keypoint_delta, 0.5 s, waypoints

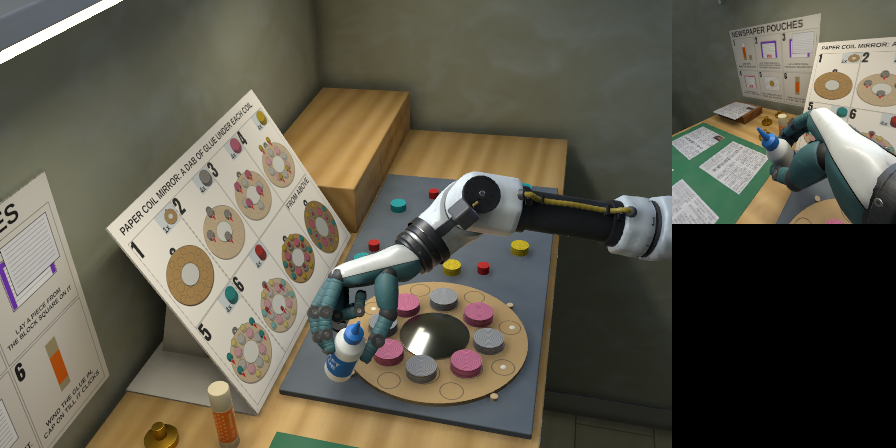R -27 572 647, -28 69 -67, -95 -29 10, 28, tips 15 24 124, 23 66 125, 7 68 126, -10 42 56, -22 42 51. Base. Camera 684, -4 53 85, 100 7 0

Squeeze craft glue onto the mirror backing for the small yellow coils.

R478535514485441459513466469t502521494i500491497m499490496r500500500l501499500 B500500500
